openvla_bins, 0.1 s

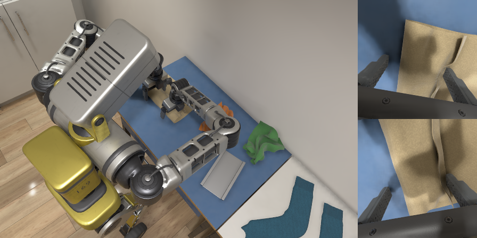R -34 -39 1159, -20 41 89, 77 -50 40, 97. L -116 -126 1202, -8 55 83, 77 -50 40, 97. Base. Camera 1789, 11 -52 -85

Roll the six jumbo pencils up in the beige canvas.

128 128 129 128 128 128 224 128 129 129 128 128 128 226 128 128 128
